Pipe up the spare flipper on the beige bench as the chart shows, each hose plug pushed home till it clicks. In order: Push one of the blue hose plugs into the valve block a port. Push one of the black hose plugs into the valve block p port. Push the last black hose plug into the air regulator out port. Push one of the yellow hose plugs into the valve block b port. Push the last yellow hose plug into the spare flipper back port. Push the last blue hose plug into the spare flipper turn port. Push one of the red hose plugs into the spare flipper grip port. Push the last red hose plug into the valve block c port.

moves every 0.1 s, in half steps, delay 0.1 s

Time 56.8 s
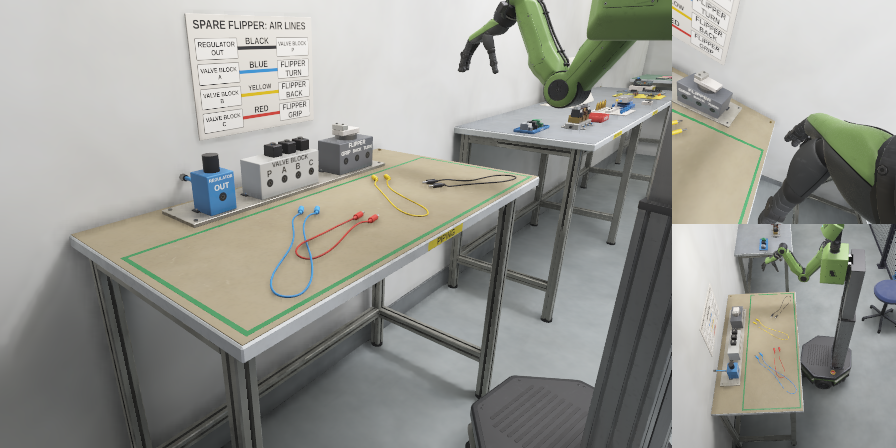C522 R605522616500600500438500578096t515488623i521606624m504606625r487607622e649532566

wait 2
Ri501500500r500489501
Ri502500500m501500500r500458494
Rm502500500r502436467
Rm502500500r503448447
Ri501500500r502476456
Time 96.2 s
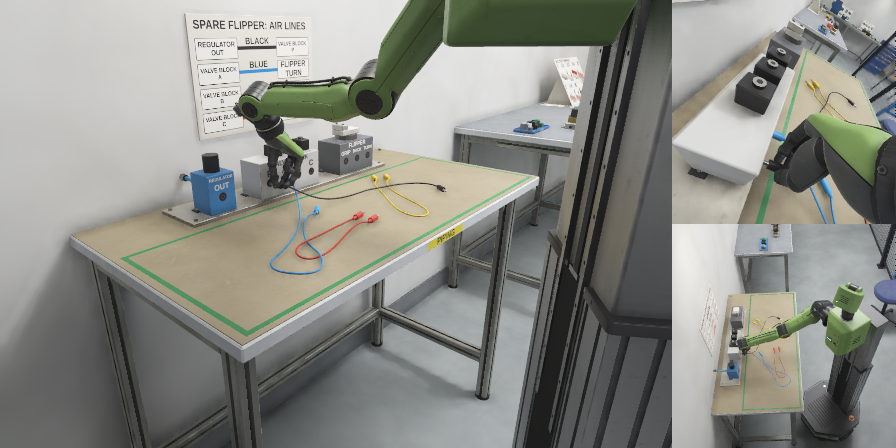C522 R465584535480598494575519563007t514536624i524558626m506558625r490544556e520523486

R494500504
hold
hold
hold
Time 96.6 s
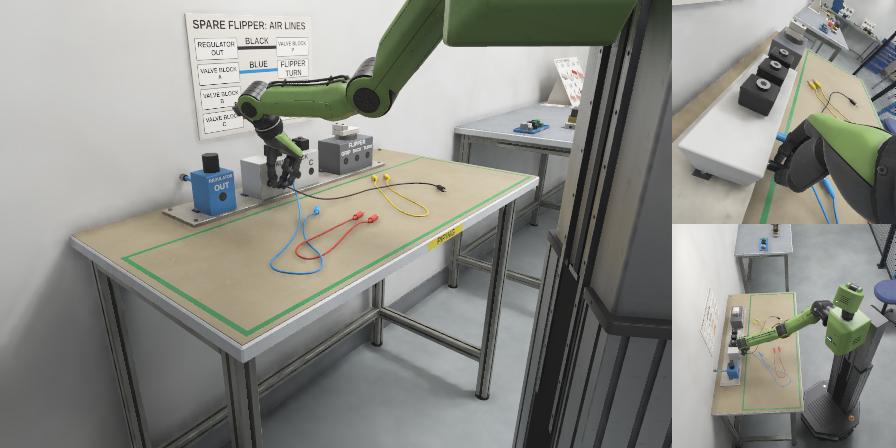C522 R464584536480598494575519563007t514536624i524558626m506558625r490544556e519523486

R492498502498500500500t503521492i498488496m500491496
R486498505498500502500t504527488i497485494m499488494
R482498507t505528488
R482496509i497484493
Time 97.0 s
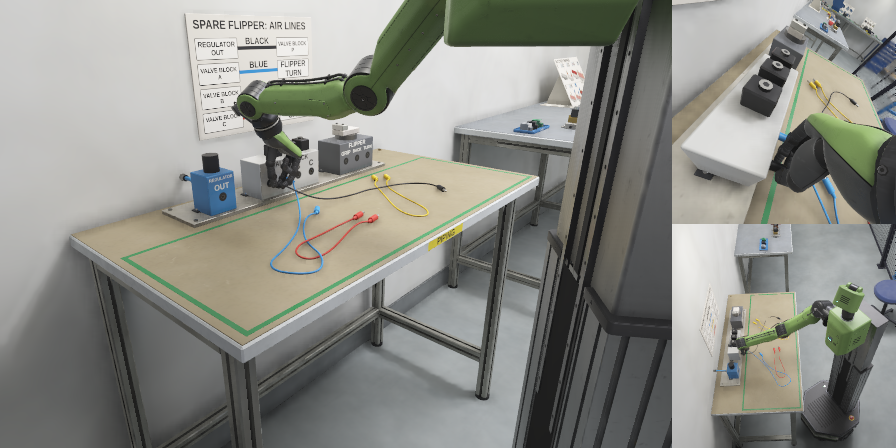C522 R463584536479598493575520563006t514537624i524558626m506558625r490544556e517522486

R484496509498498502500m500487494
R480496509
R478496509500500504500
R476496511500500506500
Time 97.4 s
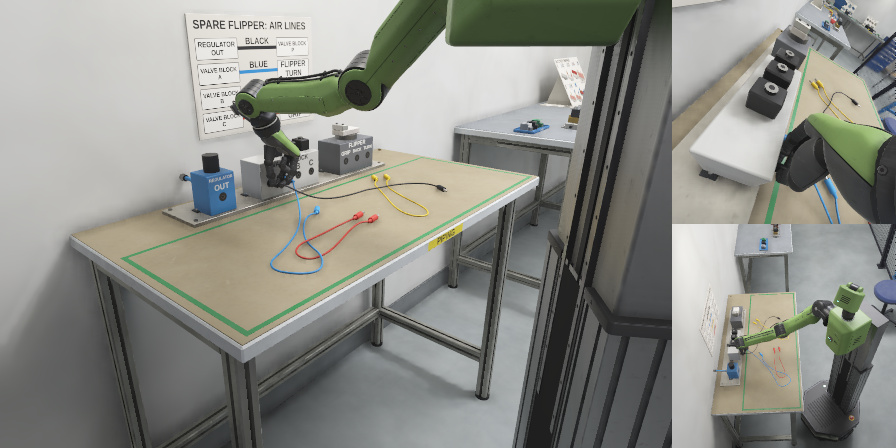C522 R462584537479597492575521563006t513538624i524558626m505559625r490544556e515520487

R474496509
R478496507500498504500
R482496509
R486498511502498504500
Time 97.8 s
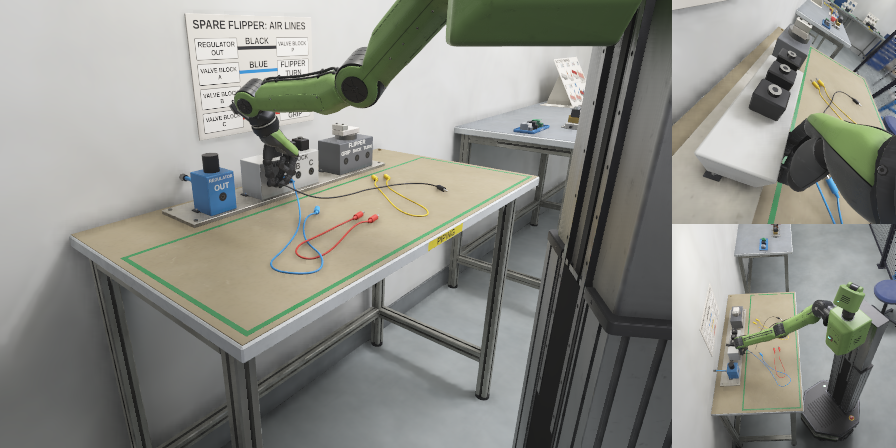C522 R461584538479597491575522562006t512538624i524559626m505559625r490544556e513518487

R490500506
R496500500504498502500
R504502496504498500500
R510502494
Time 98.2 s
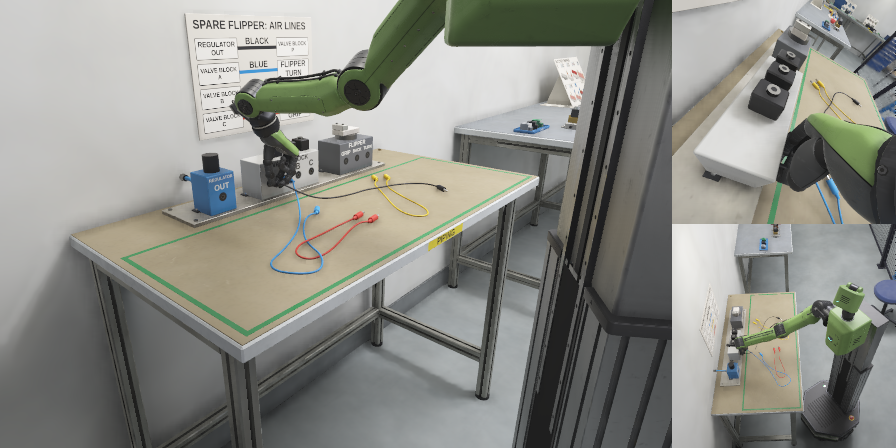C522 R461584538479597493575521563006t513538624i525559626m506559625r490544556e514520487

R510502494
hold
R508502496500500498500
hold
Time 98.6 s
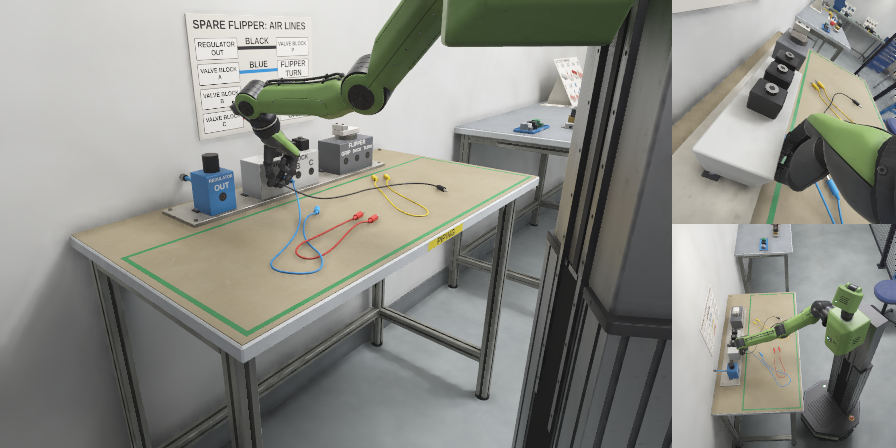C522 R462584537479598494575520564006t515538624i525559626m506558625r490544556e517521486

Ri496484494
R508500498t503519492i497489496m500492496r500499502
R510500498t501503498i499499499m500501499r500499505
R510498498t500492500i500506499m500507500r500497507
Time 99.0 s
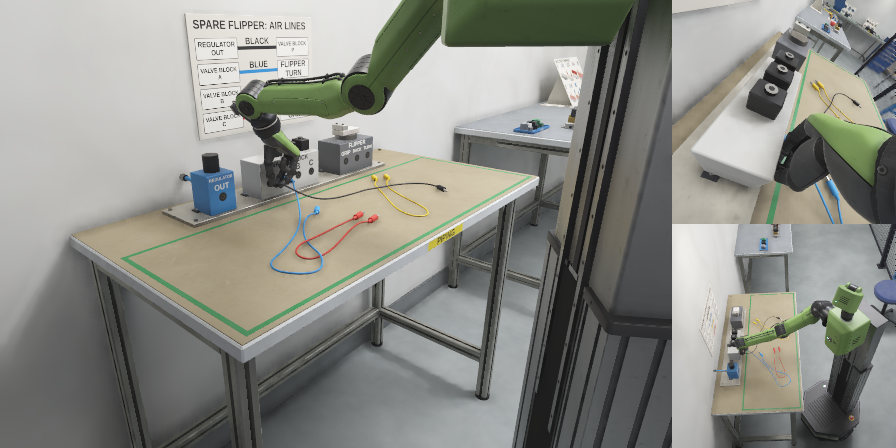C522 R462584538479598494574520564007t515537624i525558626m507558625r490543557e517521487

R508496498t500491500i500508499m500508500r500499507
R508482500502500498500t499491501i499508500m500507501r500499505
R510468502504498498500t500495500i499504500m500502500r500499504
R526458503510492496500t500499500
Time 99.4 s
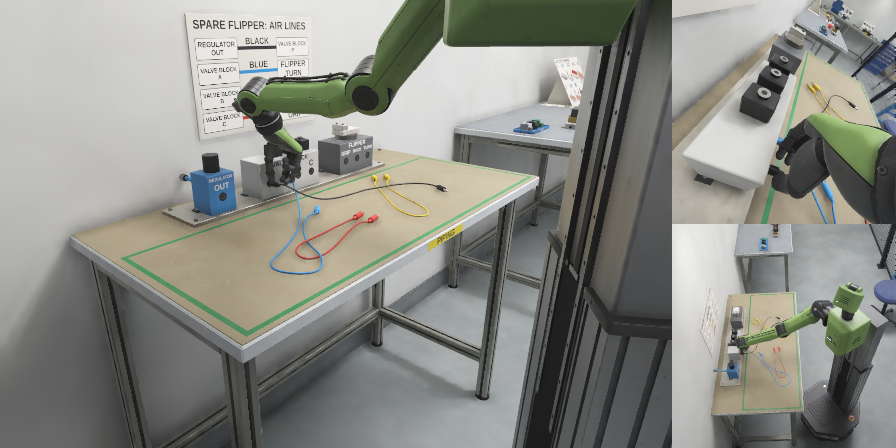C522 R464581538480598495575518564024t515528624i524566625m506566625r490541564e518522487

R548456500514482493500i500499500
R562468499520470495500
R568482499522460497500
R570490499522456495500
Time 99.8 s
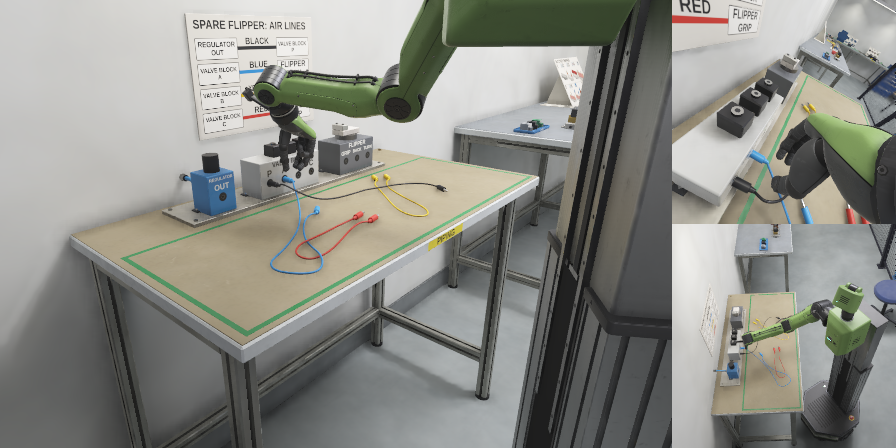C522 R473574538484599503566509575024t515527624i524566625m506566625r490540566e533526490

R568492499520454491500
R568494497517454487500
R570496497515454483500
R570498497513456479500
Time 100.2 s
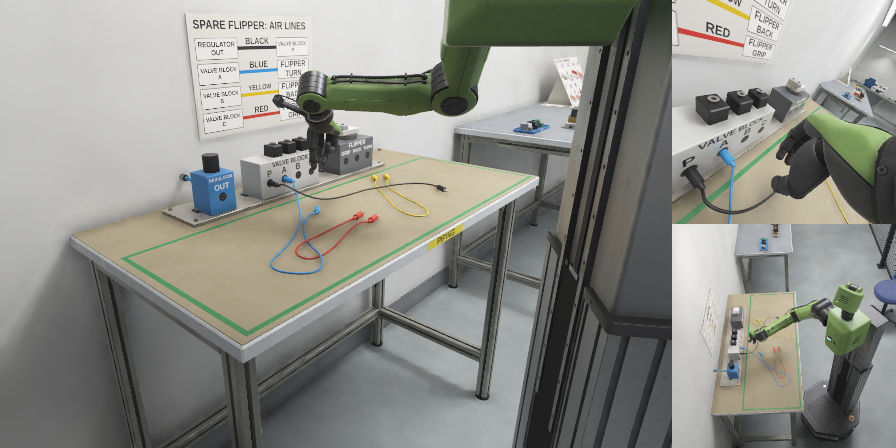C522 R490572538488598515532490594023t515528624i524565625m506566625r490540566e559524496

R568498499511458475500
R566500499511460471500
R562502497509462470500
R552502496505468474500
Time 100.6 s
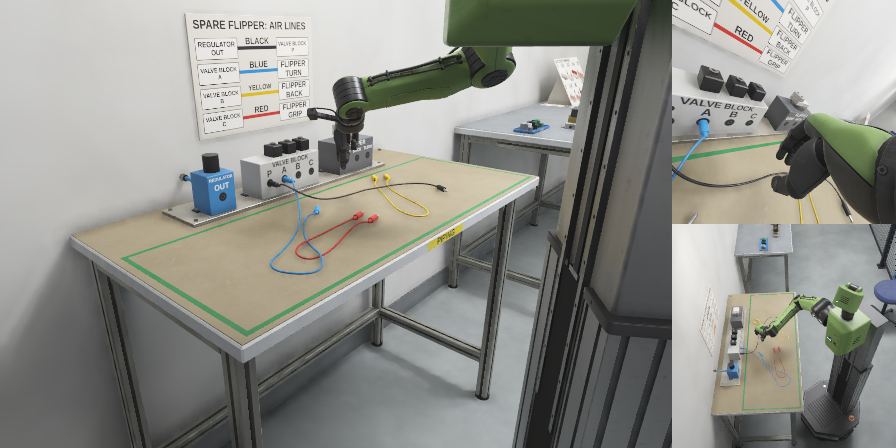C522 R506571538502597522497478597023t515528624i524565625m506566625r490540566e577511503

R538502498503476480500
R520502499501486488500
hold
hold
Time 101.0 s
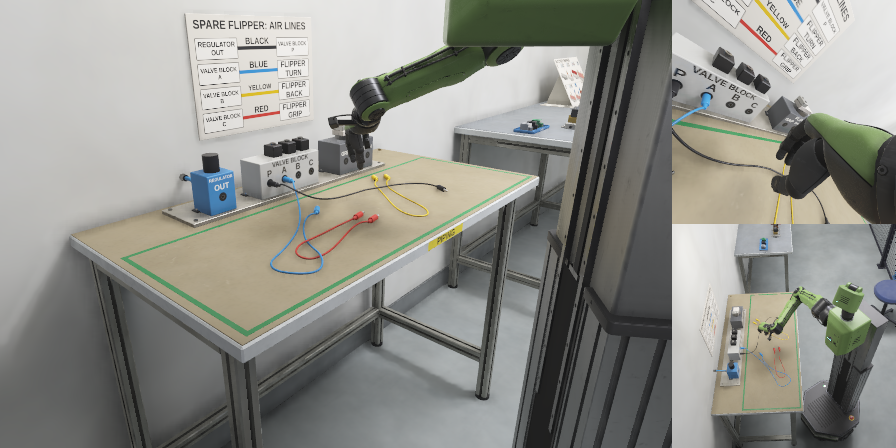C522 R514571538510596526479477595023t515528624i524565625m506566625r490540566e582501508

hold
hold
B499500505
B498500516
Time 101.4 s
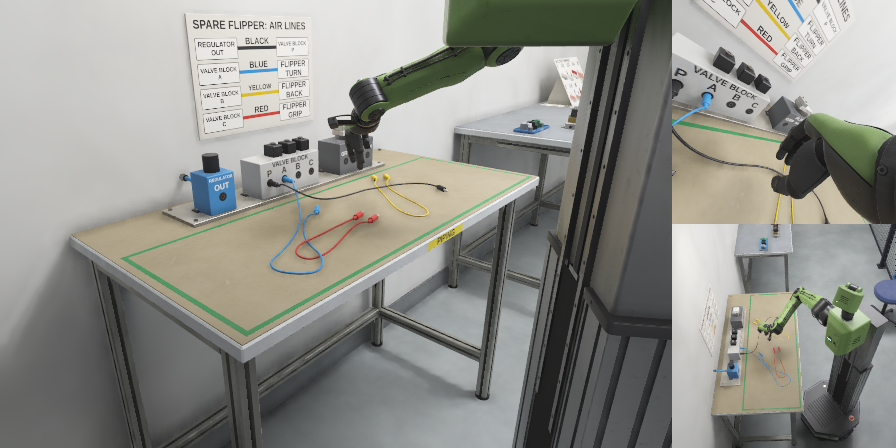C522 R513571538510596525480477595023t515528624i524565625m506566625r490540566e582501508

B497500529
R496498498 B496500540
B495500550
B494500559
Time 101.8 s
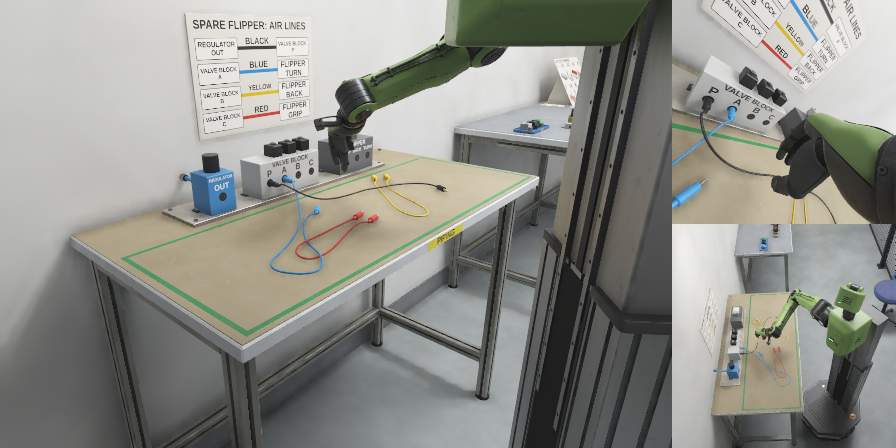C522 R501571532508596526471477593023t515528624i524565625m506566625r490540566e574501509

R500500498 B493500566
B493499571
B493499575
B492499577
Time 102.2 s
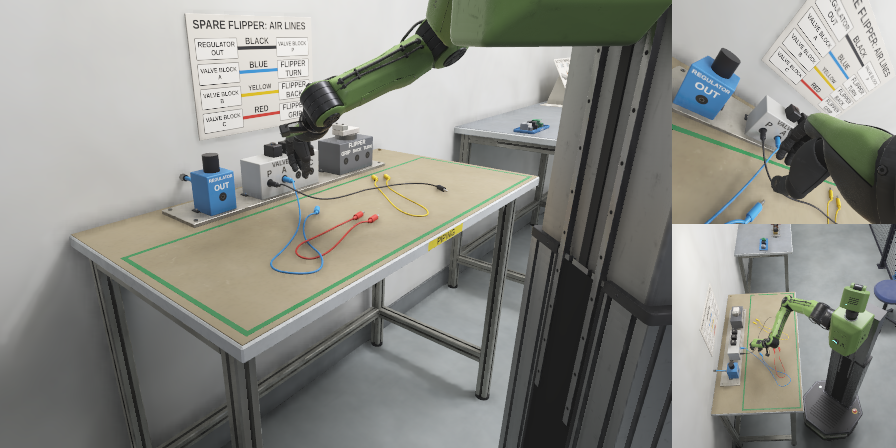C522 R480571519503596527455477586023t515528624i524565625m506566625r490540566e554502508

B492499577
R500498498 B492499575
B492499571
R500500500 B493499566
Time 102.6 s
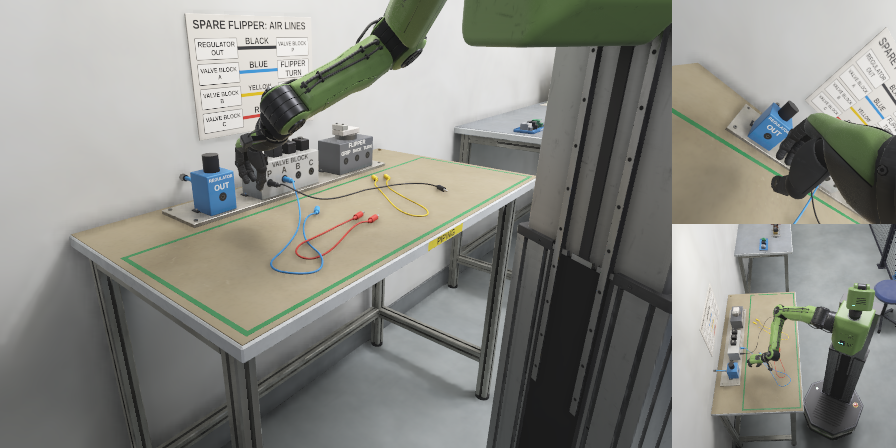C522 R454571492496596527434477571023t515528624i524565625m506566625r490540566e531502503

B494500559
B495500551
R502500502 B496500541
B497500530
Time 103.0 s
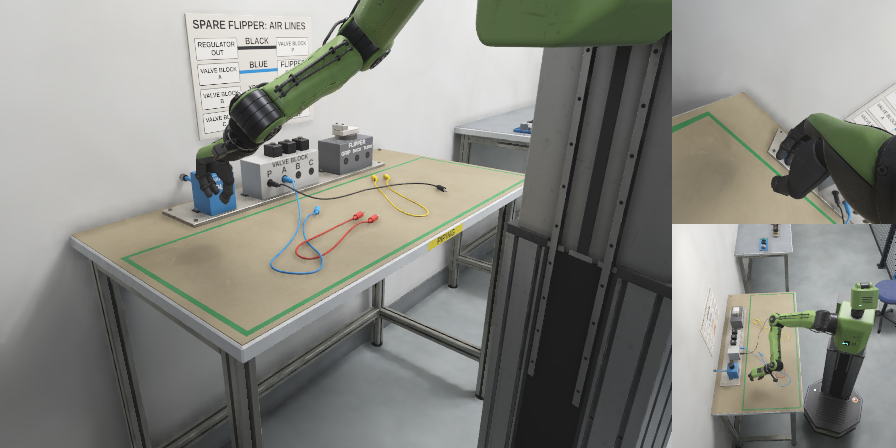C522 R441571471491596526422477559023t515528624i524565625m506566625r490540566e514502494

B498500519
B498500507
R502500502 B492500496
R502500502 B481500487
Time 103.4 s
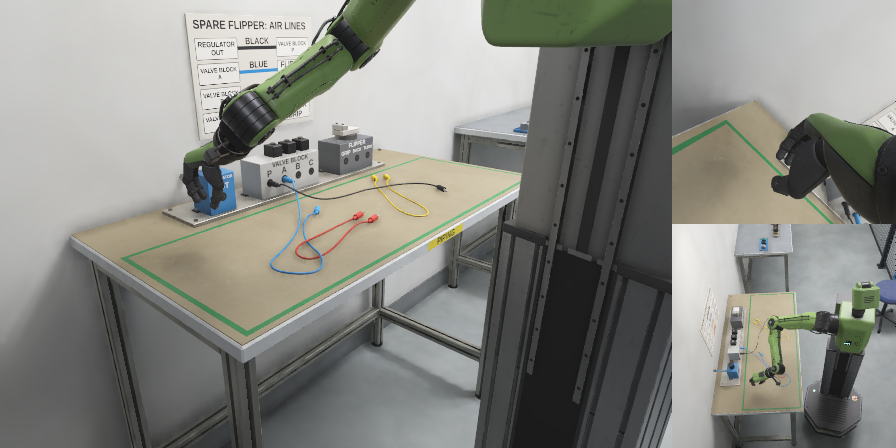C522 R438571465490596526420477555023t515528624i524565625m506566625r490540566e509501491

R504498504500500500500 B467500480
B456501473
B447501468
R506498504 B442502466
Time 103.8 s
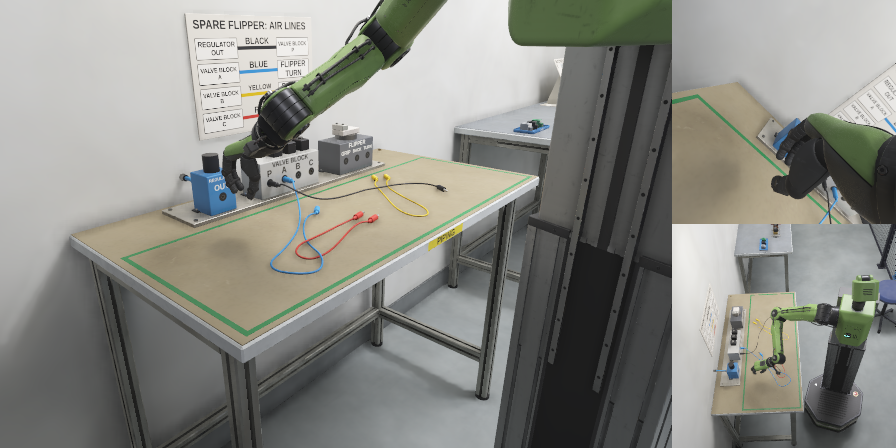C522 R453572480492596527423477559023t515528624i524565625m506566625r490540566e526501502

B440502465
B442502466
B447501470
B455501474
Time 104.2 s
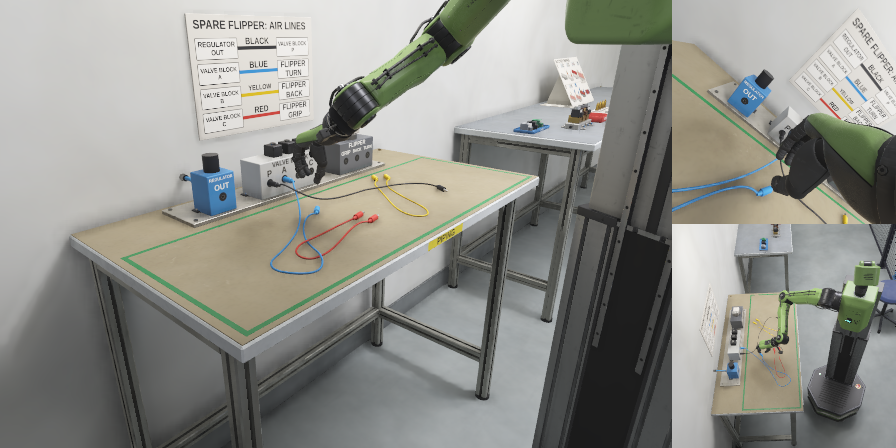C522 R490571509495596527431477568023t515528624i524565625m506566625r490540566e559501520

B465501479
B478500487
R494500494
hold
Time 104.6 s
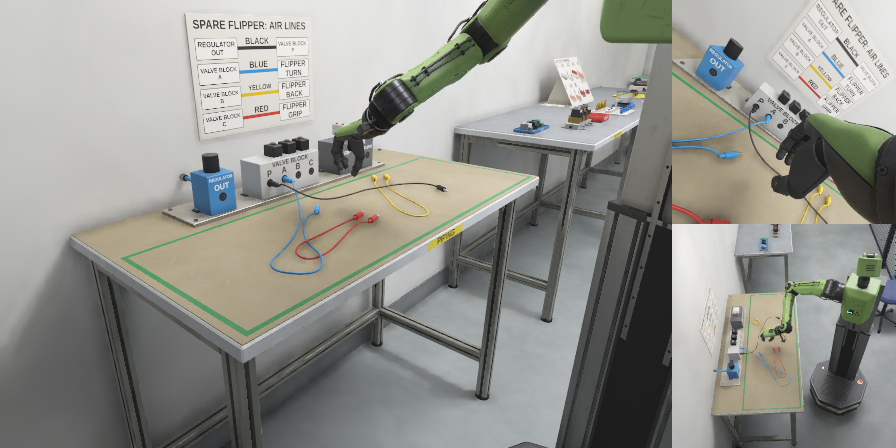C522 R507571521496596527434477572023t515528624i524565625m506566625r490540566e581501529

R492502496
hold
hold
hold
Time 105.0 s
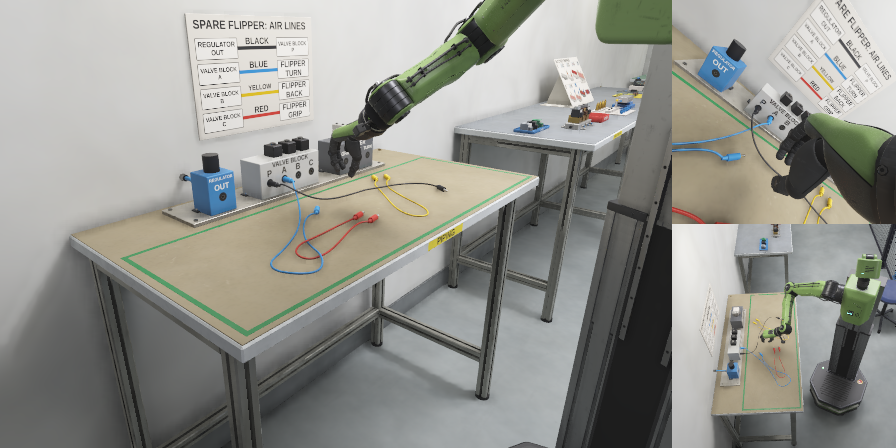C522 R506571520496596528434477571023t515528624i524565625m506566625r490540566e581501529

hold
hold
R501512512498492500500
R503524528496482500500
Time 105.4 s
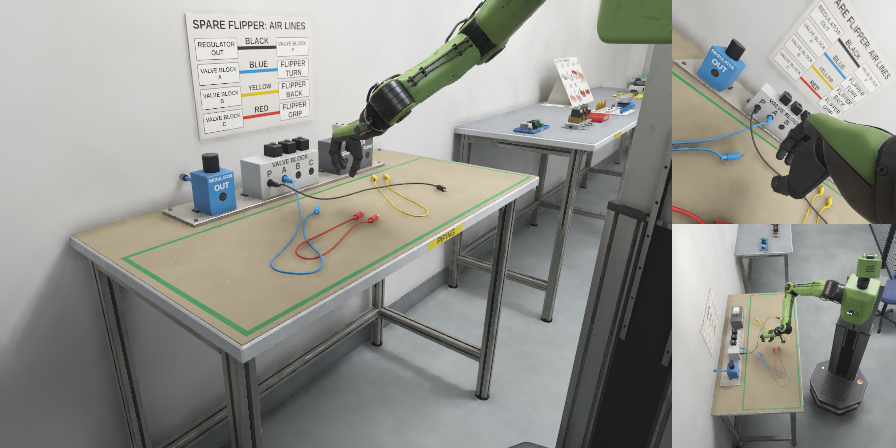C522 R506572520496596527433477571023t515528624i524565625m506566625r490540566e581501529

R506532542494474498500
R504536550492470494500
R502534552488468491500
R502530550485470489500
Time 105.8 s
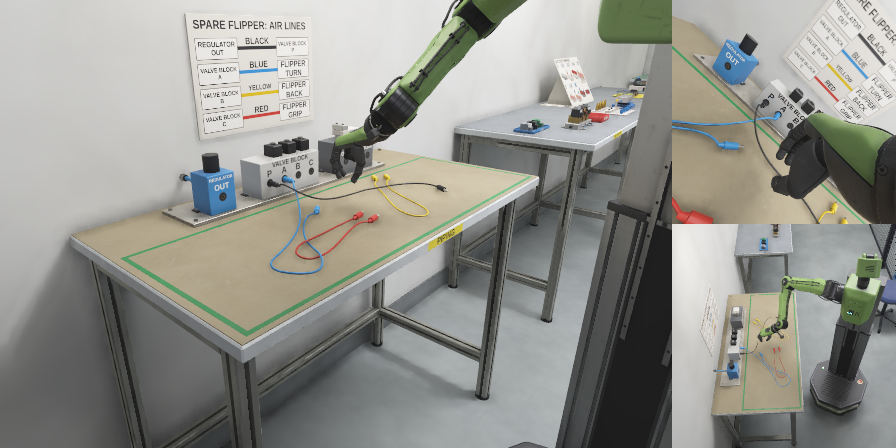C522 R507579530494598521420483557023t515528624i524565625m506566625r490540566e578489534

R502526548485474487500
R504522550485474485500
R508518548483474485500
R512512547483476485500
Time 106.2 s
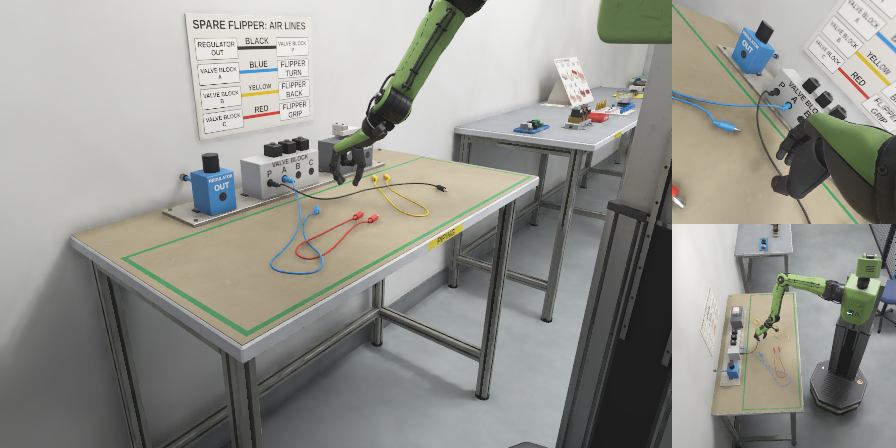C522 R508585541501600509408497540023t515528624i524565625m506566625r490540566e570477536

R518506547483476485500
R526502545483474487500
R538500544483472489500
R552500544482472493500
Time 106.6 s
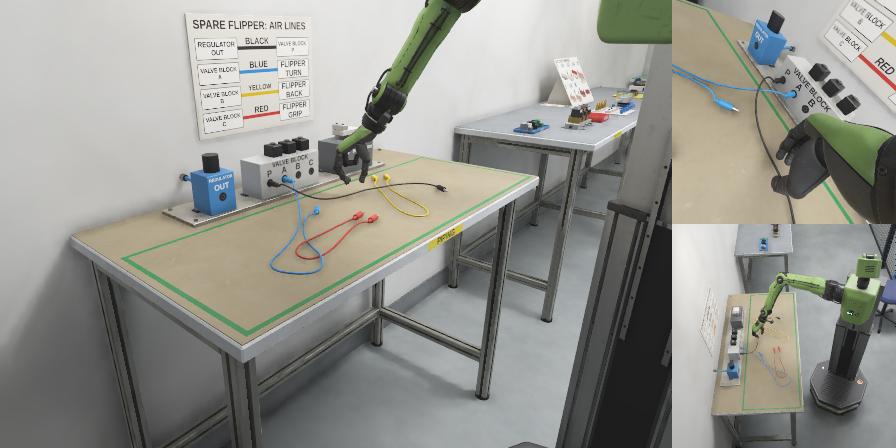C522 R513586551511599498403512521023t515528624i524565625m506566625r490540566e569474536

R568500543482472497500
R582498540484470499500
R594498538484468503500
R604498533486470507500
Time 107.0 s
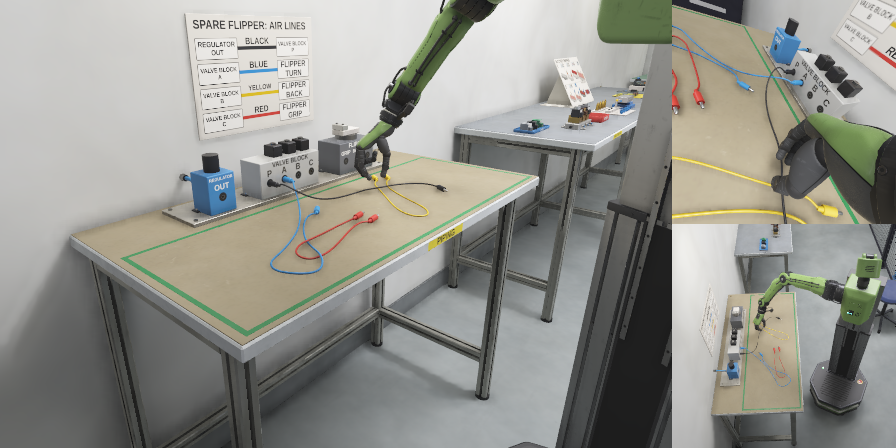C522 R529586560515598488401515496023t515528624i524565625m506566625r490540566e577479537

R609498527488472511500
R613496521491472512500
R617500515495474514500
R613504509499478514500
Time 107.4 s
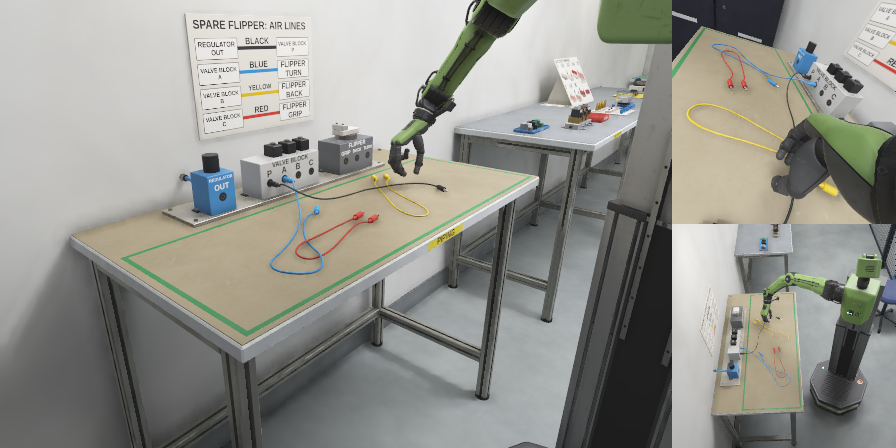C522 R553585566510598484404505474023t515528624i524565625m506566625r490540566e589487536

R588506502501484512500
R556504497500490508500
R526502497
R508502500500498500500
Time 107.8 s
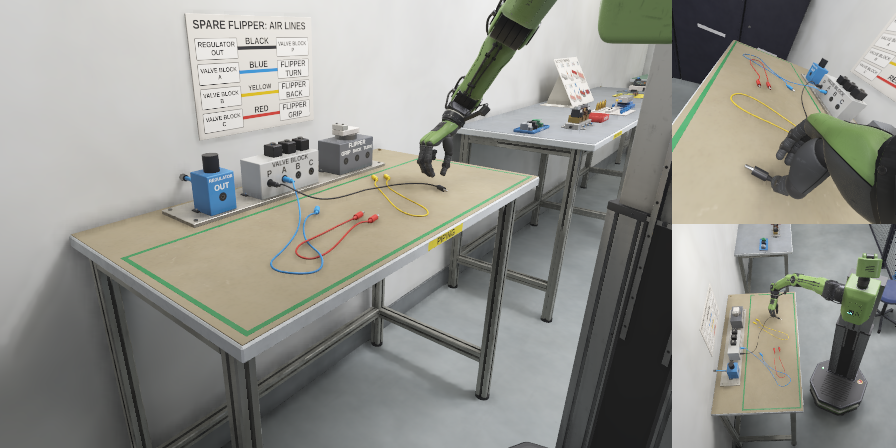C522 R569587567503599485407498464023t515528624i524565625m506566625r490540566e599494533

hold
R500500500
R500496500
R498482500496496498500
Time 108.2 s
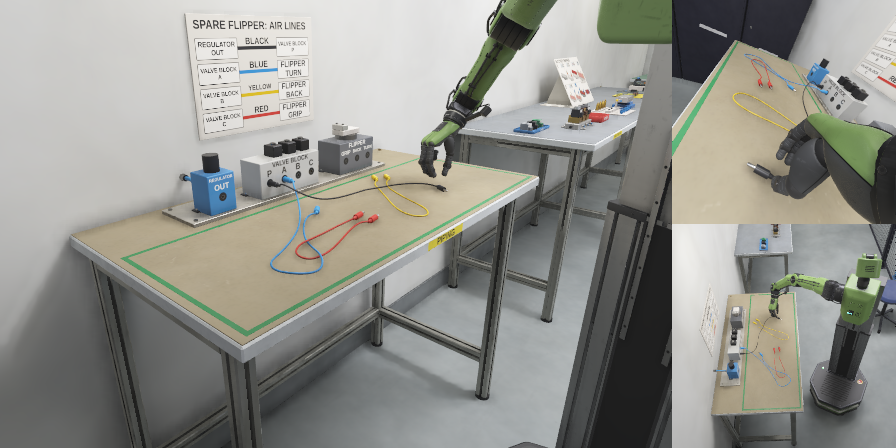C522 R570587567503599485407498464023t515528624i524565625m506566625r490540566e599494533

R498464502492494498500
R498446502486492499500
R500440500484490499500
R500454500488496501500
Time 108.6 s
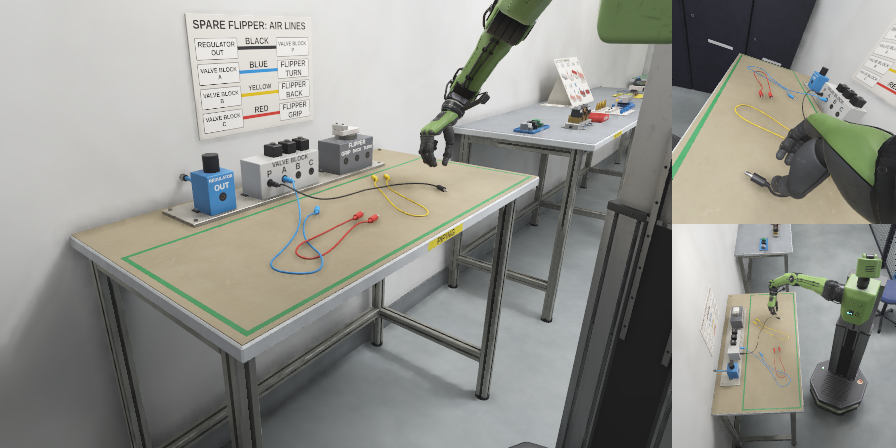C522 R570578567505597477409496459023t515528624i524565625m506566625r490540566e597492534

R500476498492502502500
R502492498
R502498498498500500500
hold
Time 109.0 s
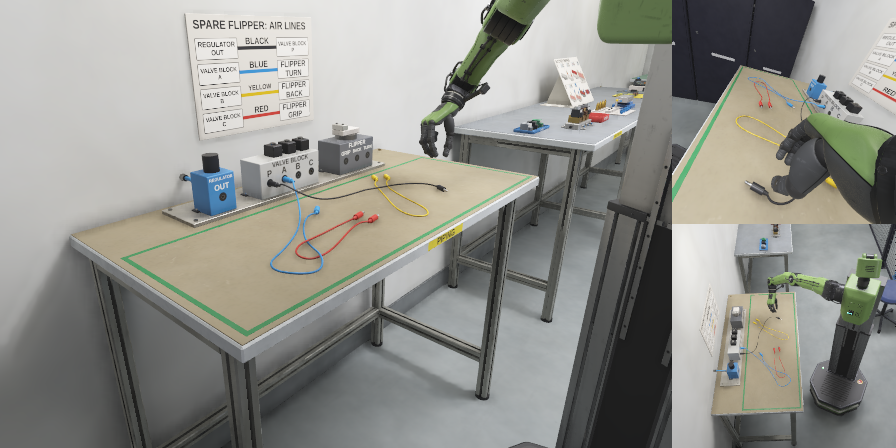C522 R570573567505596472409493459023t515528624i524565625m506566625r490540566e595491534

hold
R498482500496498500500
R498462502492494500500
R498446502490492498500
R500440500488492497500
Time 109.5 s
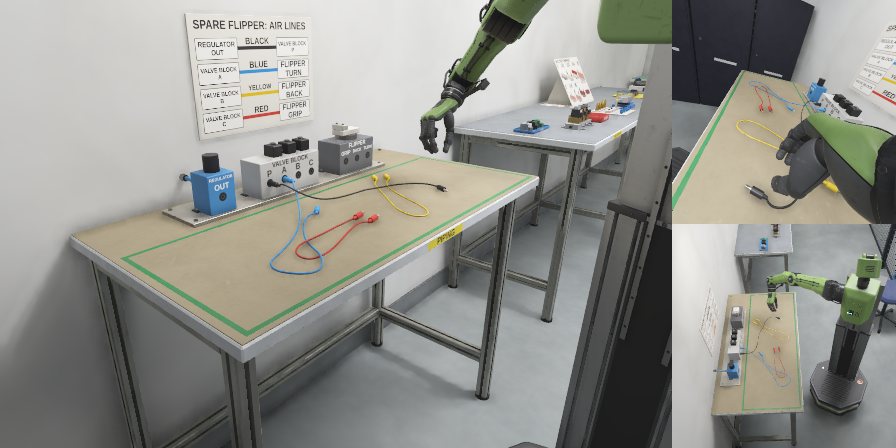C522 R570570567505595470410492458023t515528624i524565625m506566625r490540566e594490535

R502456500490496500500
R502478498492500502500
R502492498
hold
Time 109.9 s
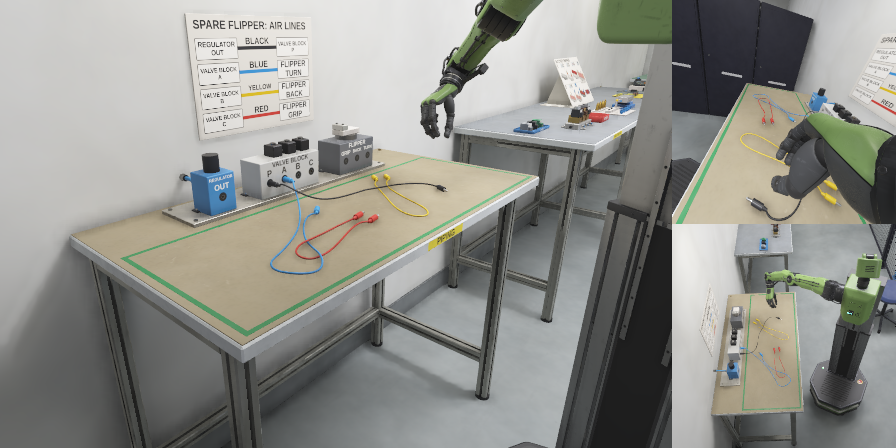C522 R570560567506593463411488455023t515528624i524565625m506566625r490540566e592489535

hold
hold
B496500500
B485500500
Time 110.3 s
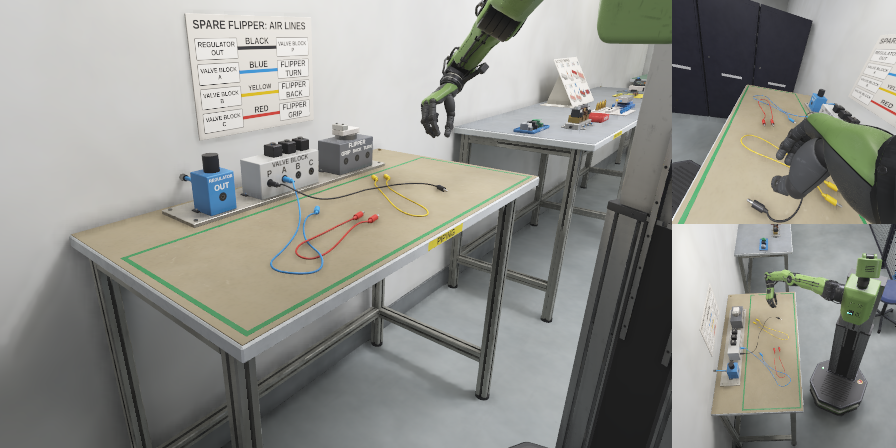C522 R570559567506592462411488455023t515528624i524565625m506566625r490540566e592489535

B475500499
B474500496
B484500495
hold
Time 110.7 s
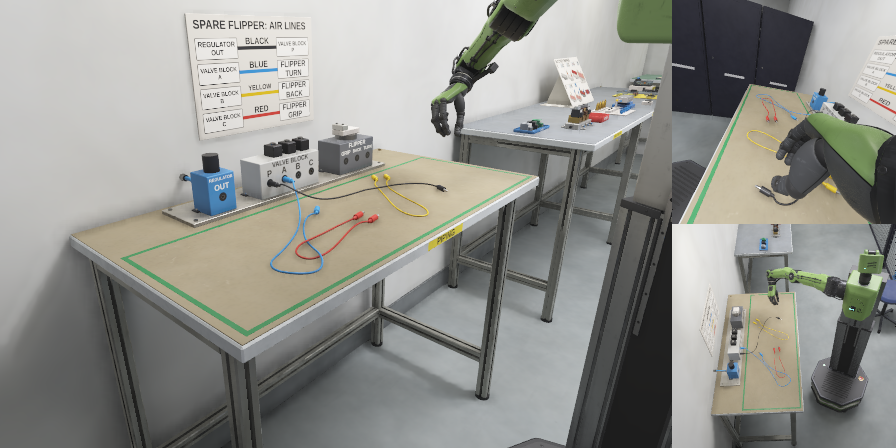C522 R580560571506592462412488455023t515528624i524565625m506566625r490540566e599489538

hold
hold
R498498498500500500500
hold
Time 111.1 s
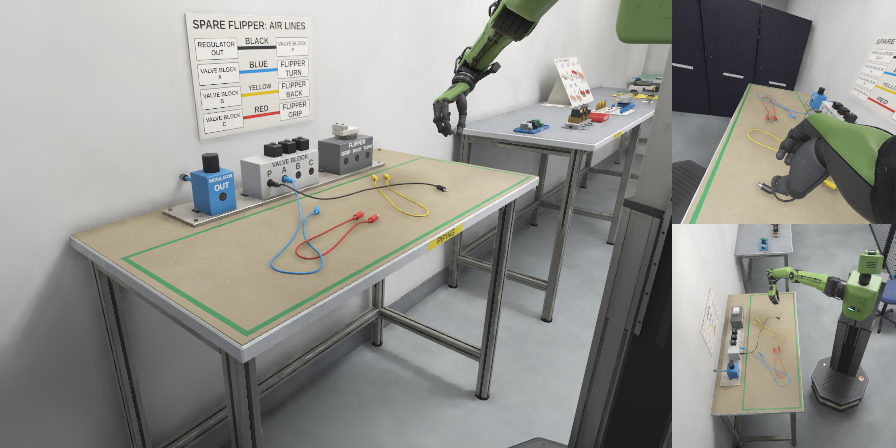C522 R579559570507593463411488456023t515528624i524565625m506566625r490540566e602489539

hold
hold
hold
hold
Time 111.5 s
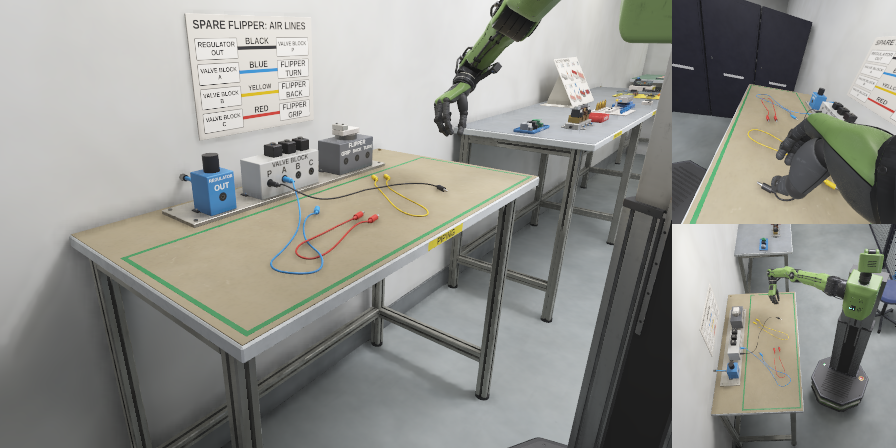C522 R579559571506592462411488456023t515528624i524565625m506566625r490540566e601489539

R494520496506498498500
R486544493512496495500
R473560489516498495500
R465572490520502497500
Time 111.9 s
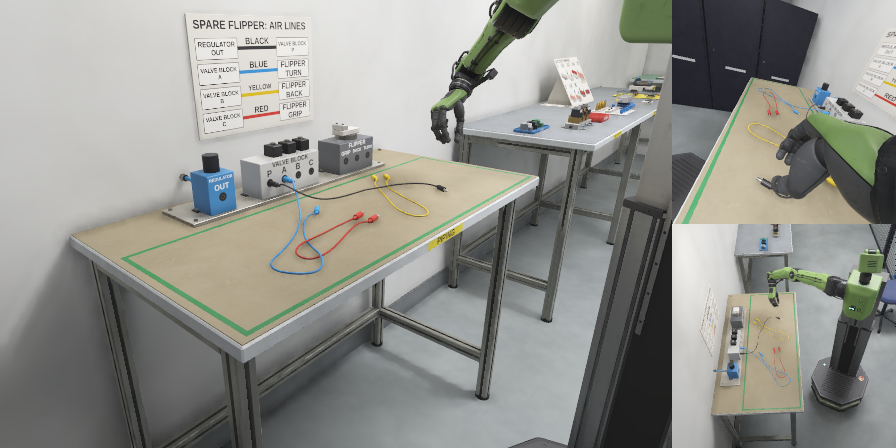C522 R578564570508594466412491454023t515528624i524565625m506566625r490540566e601488539

R465578490522506501500
R472578491522510503500
R482562495516514503500
R492544498510514506500
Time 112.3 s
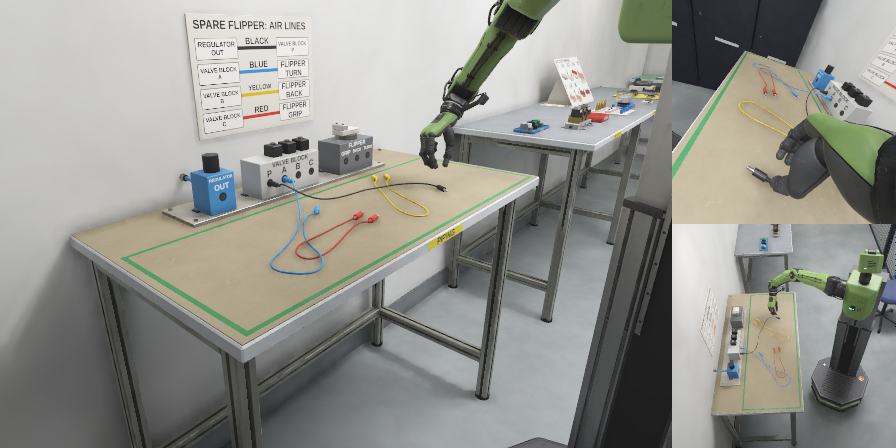C522 R570583568507598482409499458023t515528624i524565625m506566625r490540566e602489539

R496524500
hold
R500500500
hold
hold
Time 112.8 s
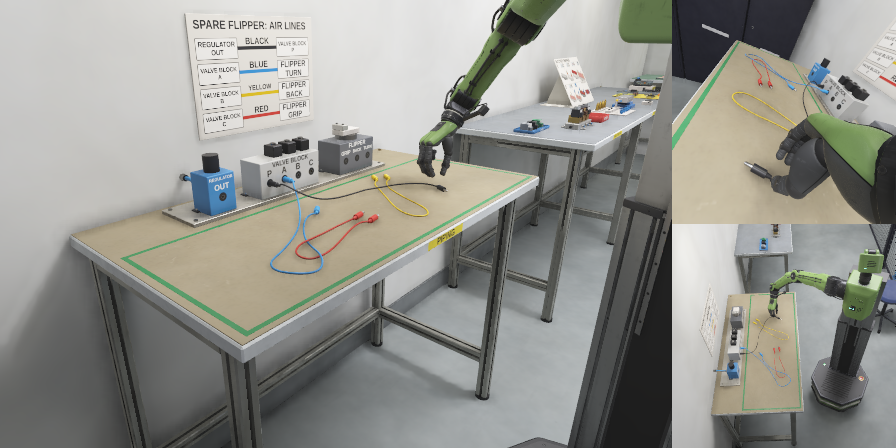C522 R569587568504599485407498462023t515528624i524565625m506566625r490540566e604492538

hold
hold
R502500500
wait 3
R505518484502498500500
R511538469504498500500
R509540476506500502500
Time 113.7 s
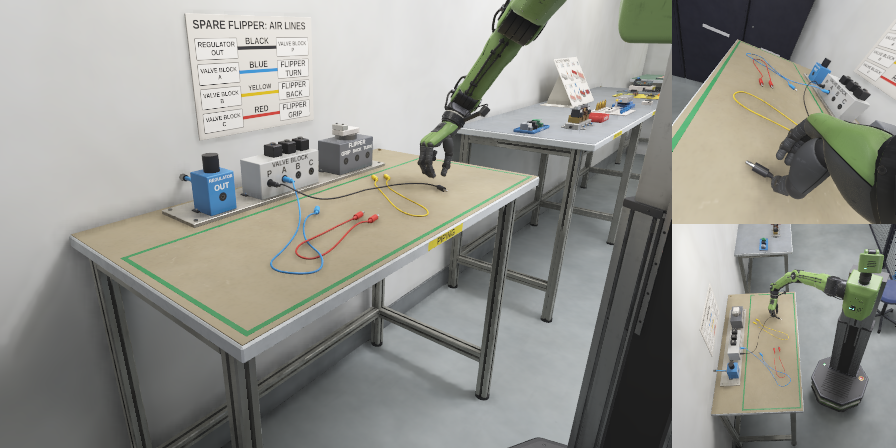C522 R570589567504599485408498462023t515528624i524565625m506566625r490540566e605492538

R504532490508504504500
R500520498
hold
R500502500502500500500
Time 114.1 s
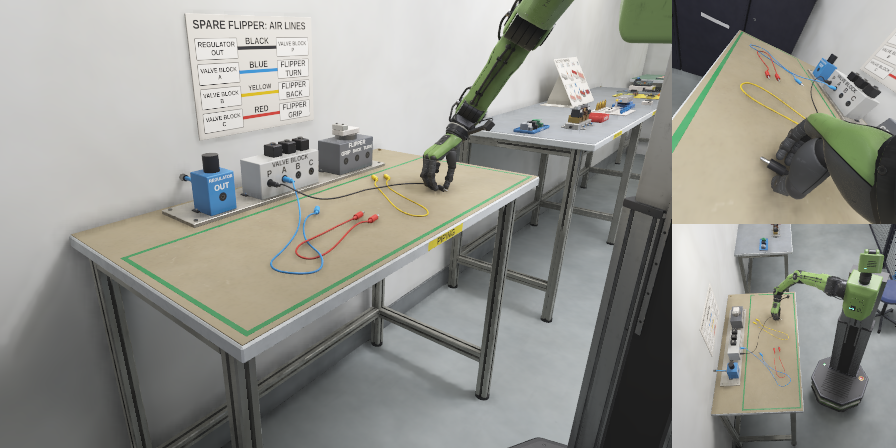C522 R571595563503599490407498463023t515527624i524565625m506565625r490540566e608494536

Rt500503499r500500499
R500502500500500500500t500509498i500497499m500497499r500501498
Rt501514496i499494498m499495498r500500497
R500498500498500500500t501515496i499493498m499494498r500500497
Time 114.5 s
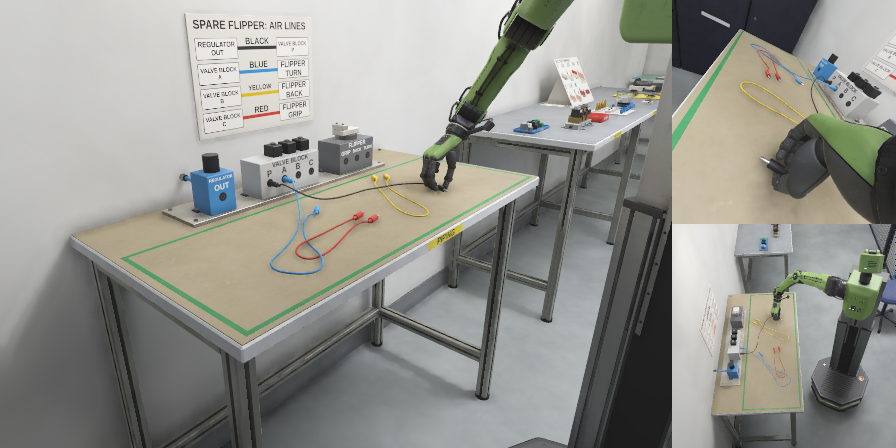C522 R571595563502600491407499463020t515530623i524565625m507565624r490540565e608494537

R494476500492498496500m500495499r500500497
R480454495484498493500i499495499m500496499r500500497
R447452476477508485500t500504499r500500497
R418464456473518479500t500502500m500498500r500500497
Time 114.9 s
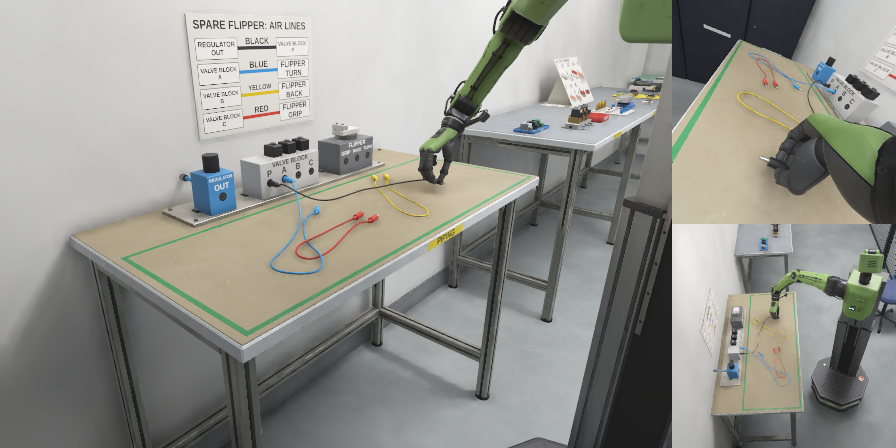C522 R569591563505599484407499462009t516538622i523562624m506561623r490540562e605492538

R407480440477524479500t500504499m500498500r500501497
R409492432481526481500t501507498m500497499r500501497
R415498428485528485500t501510497i500496499
R419502426487532487500i500495499m500496499r500501498
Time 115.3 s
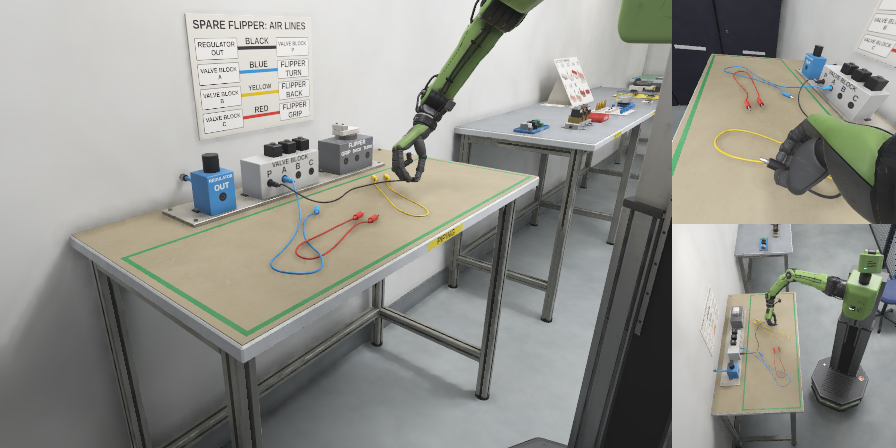C522 R548585548516592464403509480009t515537623i523561624m506560624r490541557e595484540

R420504422491534488500t501510497i500494499m500495499
R422504417494534490500i499493498m500494498r500501499
R428504415496536494500t501511496i499492498r500501499
R436502415498538496500t501512496m500494498
